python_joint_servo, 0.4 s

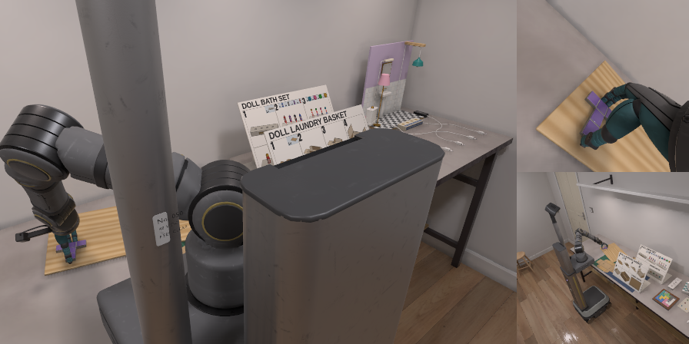R joints 123 -63 143 96 13 6 48, 534 169 20, 0 0 -100, 96 -28 0, 67, tips 13 -1 104, 18 78 105, 3 79 105. Torso joints 595. Base. Camera -342 256 636, 69 -55 -46, -62 -79 1
arm.servo_j([2.143, -1.103, 2.489, 1.683, 0.224, 0.101, 0.837])
arm.gripper.move(0.067)
arm.move_thumb(0.013, -0.001, 0.104)
arm.move_index(0.018, 0.078, 0.105)
arm.move_middle(0.003, 0.079, 0.105)
torso.move(0.595)
base.move(0.000, 0.000, 0.000)

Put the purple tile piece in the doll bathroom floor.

arm.servo_j([2.134, -1.064, 2.478, 1.703, 0.216, 0.117, 0.826])
arm.gripper.move(0.051)
arm.move_thumb(0.013, 0.012, 0.105)
arm.move_index(0.018, 0.068, 0.106)
arm.move_middle(0.003, 0.073, 0.105)
